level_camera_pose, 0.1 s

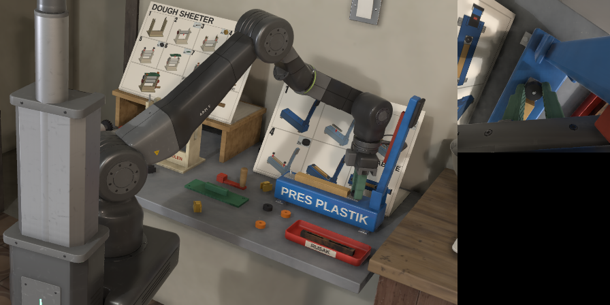R 409 783 1590, 0 100 0, 4 0 -100, 23. Base. Camera 866, 4 40 91, 100 -10 0
R602696648500600500504500400023 B500500500

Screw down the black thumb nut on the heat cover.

R602696647500600500477500403013
